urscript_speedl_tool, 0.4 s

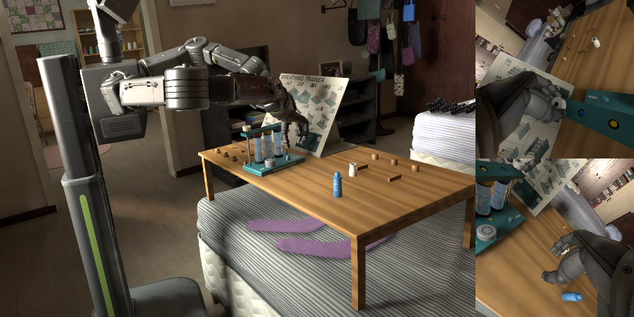R 135 346 1146, 0 100 0, 81 0 58, 39, tips 13 14 105, 20 65 105, 6 65 105, -8 34 55, -18 33 50. L 136 317 1386, 1 100 5, -99 1 10, 21, tips 13 -21 105, 21 -54 105, 5 -55 105, -9 -35 47, -18 -35 43. Base. Camera 698, -3 31 95, 99 10 0

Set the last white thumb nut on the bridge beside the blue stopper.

speedl(in_tool([0.040, -0.018, -0.062, 0.00, 0.00, -0.01]), a=5) # right
rq_move(64) # right
set_thumb([0.000, -0.027, 0.000]) # right
set_index([0.000, 0.026, 0.001]) # right
set_middle([0.000, 0.028, 0.000]) # right
set_ring([0.000, 0.000, 0.000]) # right
set_little([0.000, 0.000, 0.000]) # right
speedl(in_tool([0.000, 0.000, 0.000, 0.00, 0.00, 0.00]), a=5) # left
rq_move(185) # left
set_thumb([-0.003, 0.037, 0.008]) # left
set_index([0.004, -0.015, 0.004]) # left
set_middle([0.000, -0.017, 0.006]) # left
set_ring([0.000, 0.000, 0.000]) # left
set_little([0.000, 0.000, 0.000]) # left
set_base([0.000, 0.000, 0.000])
